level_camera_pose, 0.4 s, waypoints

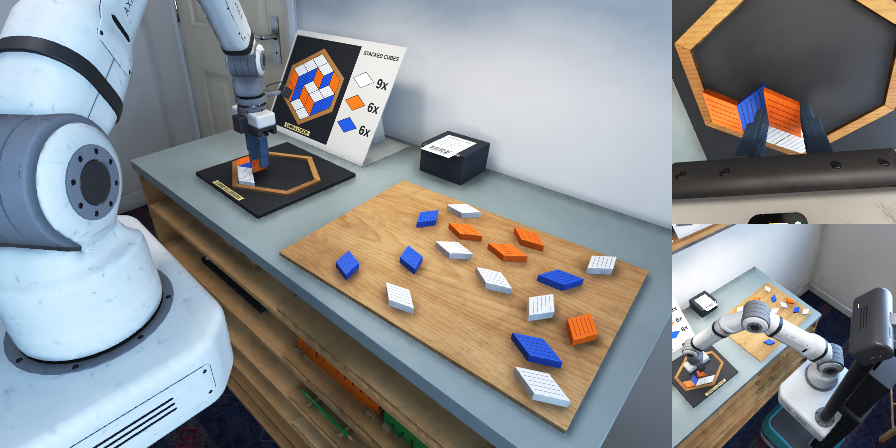R -191 414 926, 0 100 0, 66 0 -75, 33. Base. Camera 466, -1 54 84, 100 2 0
R452603481500600500566500425033 B500500500

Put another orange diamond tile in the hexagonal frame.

R452605482500600500566500425031
